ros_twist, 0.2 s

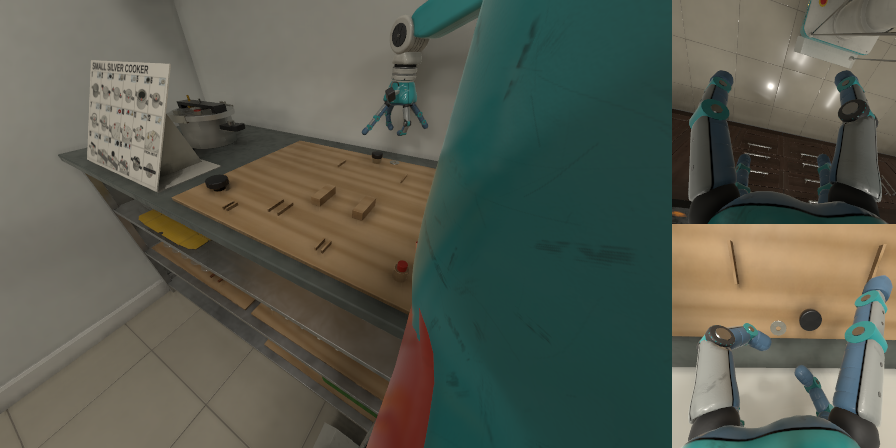R 308 -738 103, 0 0 -100, 71 -70 0, 39, tips 0 -26 111, 93 0 111, 0 26 111, -96 0 109. L 301 298 150, 0 0 -100, -50 -87 0, 126, tips 0 73 123, 73 0 123, 0 -73 123, -73 0 123. Base. Head -60 38. Camera 119 -75 292, 39 -68 -62, -87 -50 0

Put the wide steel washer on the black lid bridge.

right_twist: {linear: {x: -0.011, y: -0.021, z: -0.057}, angular: {x: 0.01, y: 0.00, z: 0.67}}
right_gripper: {position: 0.040}
right_thumb: {thumb_x: 0.000, thumb_y: 0.000, thumb_z: 0.000}
right_index: {index_x: -0.006, index_y: 0.000, index_z: 0.005}
right_middle: {middle_x: 0.000, middle_y: 0.000, middle_z: 0.000}
right_ring: {ring_x: 0.000, ring_y: 0.000, ring_z: 0.000}
left_twist: {linear: {x: 0.000, y: 0.000, z: 0.000}, angular: {x: 0.00, y: 0.00, z: 0.00}}
left_gripper: {position: 0.126}
left_thumb: {thumb_x: 0.000, thumb_y: 0.000, thumb_z: 0.000}
left_index: {index_x: 0.000, index_y: 0.000, index_z: 0.000}
left_middle: {middle_x: 0.000, middle_y: 0.000, middle_z: 0.000}
left_ring: {ring_x: 0.000, ring_y: 0.000, ring_z: 0.000}
cmd_vel: {linear: {x: 0.000, y: 0.000}, angular: {z: 0.00}}
head: {pan: 0.00, tilt: 0.00}
